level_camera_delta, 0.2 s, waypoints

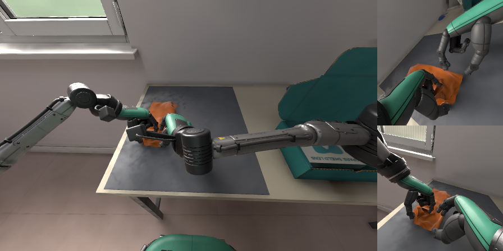R -86 336 260, -46 86 20, 4 -20 98, 39, tips 15 20 124, 23 74 125, 6 74 125, -10 40 66, -22 39 60. L -155 377 294, 11 98 -18, -72 -5 -69, 30, tips 15 -17 124, 15 -80 125, 6 -43 74, -10 -40 66, -21 -39 59. Base. Head 3 34. Camera 393, -1 74 67, 100 1 0

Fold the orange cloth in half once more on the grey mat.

Rt500500500i500499500m500499500r500500500l500500500 L501500499500505500501t500500500i500499500m500500500r500500500l500500500 E501500
